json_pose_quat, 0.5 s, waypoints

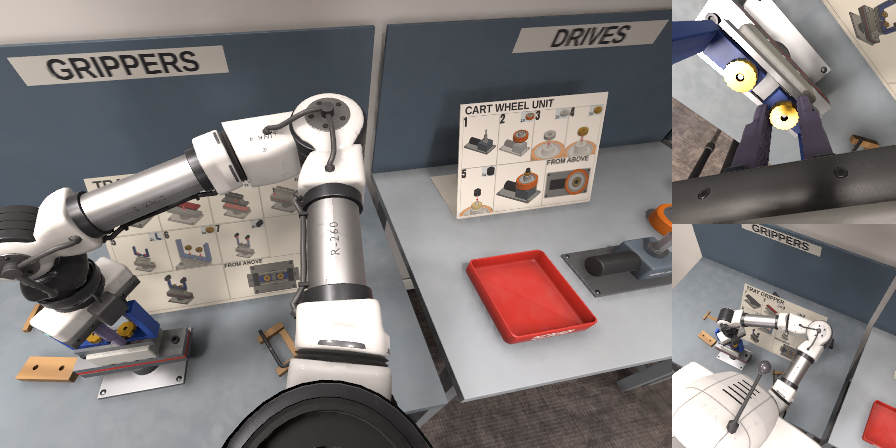R 482 322 143, 1 0 -100, 90 -43 1, 25. Base. Camera 249 -5 624, 67 -5 -74, -7 -100 0
{"arm": {"position": [0.482, 0.322, 0.143], "rotation": [0.002, 0.846, 0.533, 0.002], "gripper": 0.025}, "base": [0.000, 0.000, 0.000]}

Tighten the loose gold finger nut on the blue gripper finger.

{"arm": {"position": [0.481, 0.322, 0.142], "rotation": [0.002, 0.915, 0.404, 0.002], "gripper": 0.040}}
